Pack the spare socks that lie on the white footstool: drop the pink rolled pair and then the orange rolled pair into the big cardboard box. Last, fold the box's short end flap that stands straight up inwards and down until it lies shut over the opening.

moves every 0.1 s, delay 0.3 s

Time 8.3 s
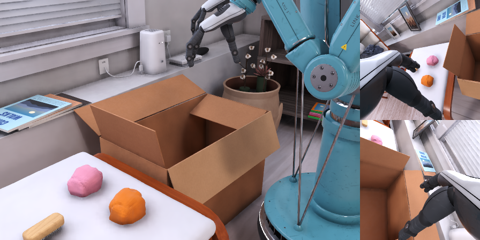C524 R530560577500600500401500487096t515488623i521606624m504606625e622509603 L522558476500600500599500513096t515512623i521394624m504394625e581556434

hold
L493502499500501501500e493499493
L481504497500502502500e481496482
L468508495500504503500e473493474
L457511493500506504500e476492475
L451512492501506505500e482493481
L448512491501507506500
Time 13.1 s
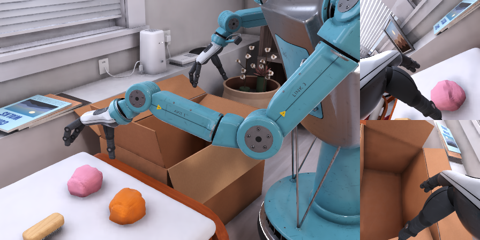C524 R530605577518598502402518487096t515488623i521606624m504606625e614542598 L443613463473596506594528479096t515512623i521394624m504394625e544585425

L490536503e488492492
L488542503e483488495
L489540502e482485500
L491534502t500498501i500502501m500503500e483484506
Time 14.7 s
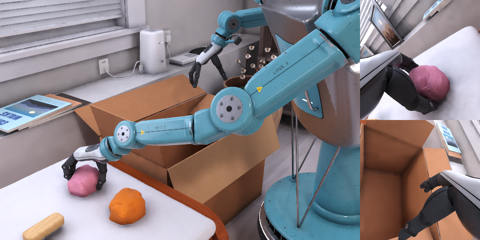C524 R530605577518598502402518487096t515488623i521606624m504606625e614542598 L435639466474596506594527479063t515497624i521419626m504419626e531574427

L501492498t501480499i500510498m500504498e502504489
L500478499e499501477
L500461500500500501500t501484499i500509499m500506499e497497471
L502451501i500509499m500506499e497495473
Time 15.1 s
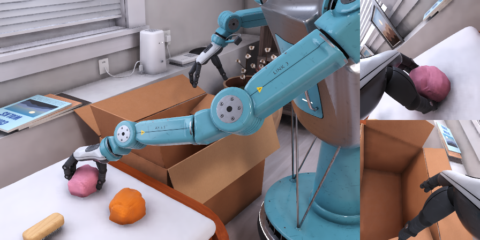C524 R530605577518598502402518487096t515488623i521606624m504606625e614542598 L436639466474596506594527479058t515496624i521422625m504422626e531574427

L504446504500502500500t500487499m500507499e496493477
L507447508499504499500t500486499i500509499m500507499e494491482
L511450512499506498500e492490487
L513454515499507498500i499509499m500506499e492489491
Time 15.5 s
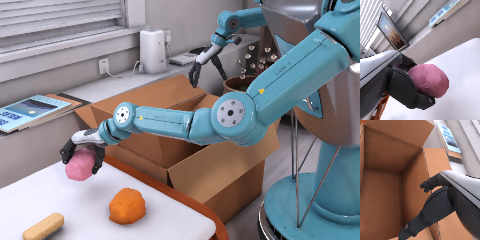C524 R530605577518598502402518487096t515488623i521606624m504606625e614542598 L435627465473596506594528479048t516488624i521425625m504424625e530573416

L512464514499506499500t501486499m500506499e493490495
L509475510499505499500t501486498i500509498m500507498
L505487505500503499500i500509498
Lt500486498i500509498
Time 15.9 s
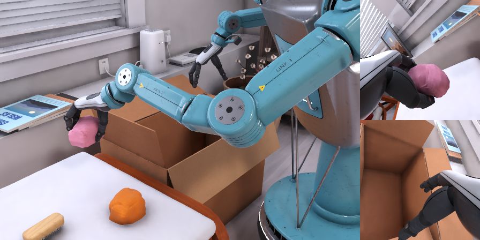C524 R530605577518598502402518487096t515488623i521606624m504606625e614542598 L440603470475596507592526472044t515486624i521428625m504427625e527569410

Lm500506499
Li500509499
L501499502m500506499
L506495508
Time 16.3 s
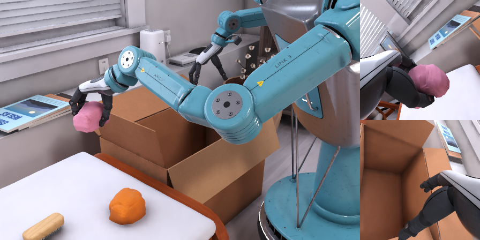C524 R530605577518598502402518487096t515488623i521606624m504606625e614542598 L443596473476597508591525468040t516484624i521429625m504428625e526567409

L513489516500501500500t501486498i500509498m500507498
L522485525500502499500
L528483532499504499500
L532485536499506499500m500506499
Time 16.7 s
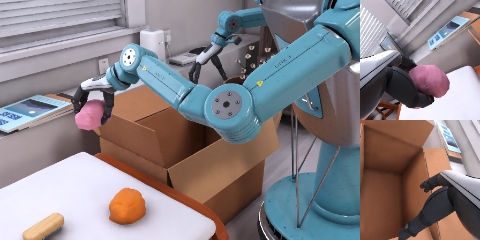C524 R530605577518598502402518487096t515488623i521606624m504606625e614542598 L444594475476597508591525468039t515484624i521430625m504429625e526567409

L533488538499508498500
L534492539499510497500i500509498e497498517
L534495539498513497500e493491513
L534499539498514497500e488483509
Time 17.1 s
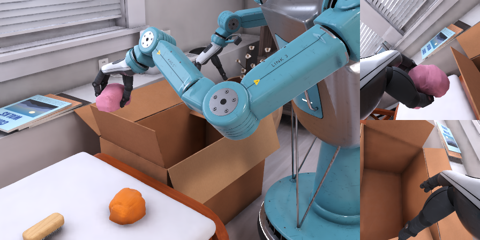C524 R530605577518598502402518487096t515488623i521606624m504606625e614542598 L457588489478597509589524461038t515483624i521431625m504430625e526568415

L534502539499514497500t501486498m500506498e485476508
L533509538499514496500e486476509
L531517536499514496500e494488515
L527528531499512497500
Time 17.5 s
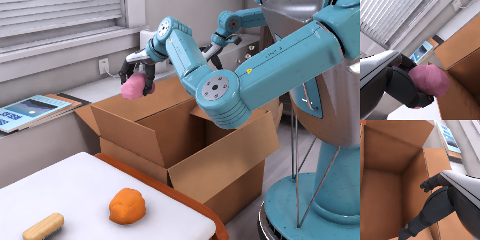C524 R530605577518598502402518487096t515488623i521606624m504606625e614542598 L472586507483598510581519444037t515483624i521431625m504430626e523564421

L522537525499509498500
L516544518500506499500
L510549512500504499500
L506552506
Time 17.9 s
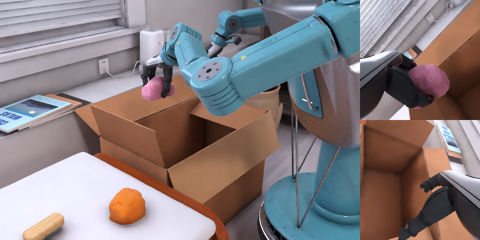C524 R530605577518598502402518487096t515488623i521606624m504606625e614542598 L485596521489599510570514430037t516483624i521431625m504431625e521559427

L503552503e514517507
L502552502e514515508
L502552502e516515512
L503550502e517513515
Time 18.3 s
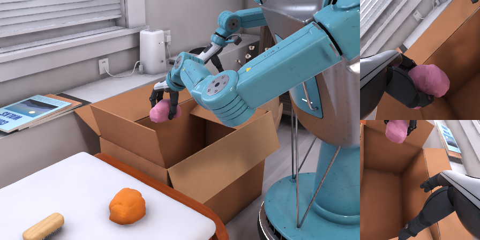C524 R530605577518598502402518487096t515488623i521606624m504606625e614542598 L489614526491599510566513426037t516483624i521431625m504431625e527568432

L502547501
L502537501
L502526501
L501513501
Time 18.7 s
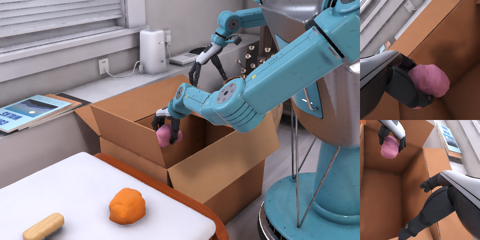C524 R530605577518598502402518487096t515488623i521606624m504606625e614542598 L490639527491599510566513426037t516483624i521431625m504431625e534574437

hold
hold
hold
Lt500490500i499505500m500502500
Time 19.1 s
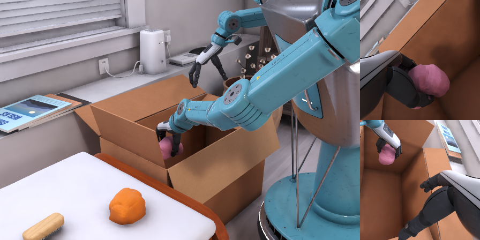C524 R530605577518598502402518487096t515488623i521606624m504606625e614542598 L491649527491599510566513426037t516483624i521431625m504431625e538576443

L500499500t500506502i500488503m500487502
L500498500t500523501i500474502m500472502
L499497500t500524499i500471499m500468499
Lt500523496i500473495m500474497
Lt500512497i500486496m500487498
Lt500504499i500495498m500496499
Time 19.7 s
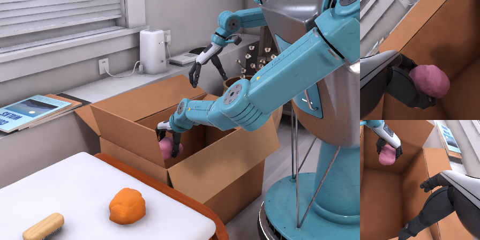C524 R530605577518598502402518487096t515488623i521606624m504606625e614542598 L491648527491599510566514426061t515493626i521417628m504417628e538576443

hold
Lm500501500
hold
hold
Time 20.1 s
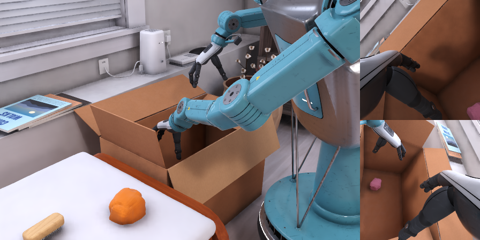C524 R530605577518598502402518487096t515488623i521606624m504606625e614542598 L490648527491599510566514426096t515514622i521395624m504393625e538576443

hold
hold
Li500496499
hold
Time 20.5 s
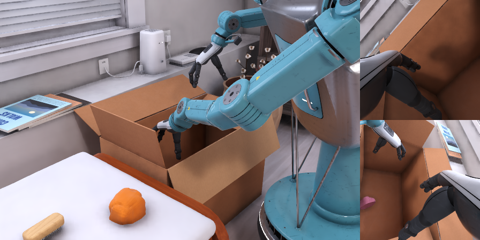C524 R530605577518598502402518487096t515488623i521606624m504606625e614542598 L490648527491599510566514426096t515513623i521398625m504393625e538576443

hold
L500488499
L500474497
L499461496e484493478
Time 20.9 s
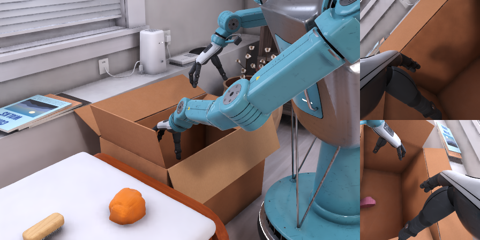C524 R530605577518598502402518487096t515488623i521606624m504606625e614542598 L490648527491599510566514426096t515513623i521395625m504393625e538576443

L499452495e481488478
L499447493e482486480
L498446491500499500500e483485482
L496448486500498500500e482483480
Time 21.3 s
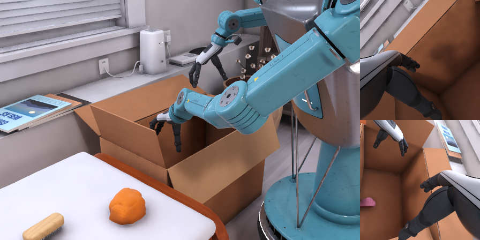C524 R530605577518598502402518487096t515488623i521606624m504606625e614542598 L490638526491599510566514426096t515513623i521394624m504393625e534575437

L495452478499496499500e479476476
L493459468499494498500e481476471
L490467460499492498500e489483467
L488477454499490498500e496491464
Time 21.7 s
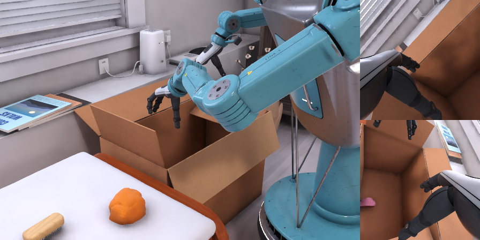C524 R530605577518598502402518487096t515488623i521606624m504606625e614542598 L489615522490599510567514428096t515513623i521394624m504393625e527568428

L488486450499488499500e501495462
L487494447499487499500e506499462
L486499446499488498500e511504464
L487501447499488498500e512503465
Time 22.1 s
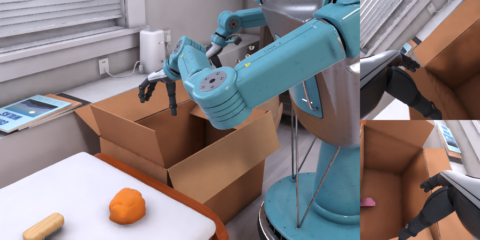C524 R530605577518598502402518487096t515488623i521606624m504606625e614542598 L486600505491599508576512436096t515513623i521394624m504393625e521561413

L487501447499488498500e512499466
L487503447499488499500e514497467
L487507447498489499500e515496468
L487513449499491499500e517497469
